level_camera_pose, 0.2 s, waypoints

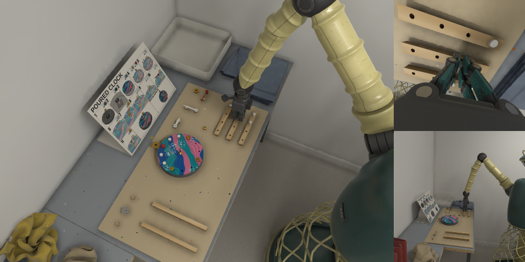R 177 1286 850, 1 100 0, 43 -1 90, 8. Base. Camera 1336, -1 86 51, 100 1 0
R544822462501600500543499590008 B500500500

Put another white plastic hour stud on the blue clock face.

R544816462501600500543499590000
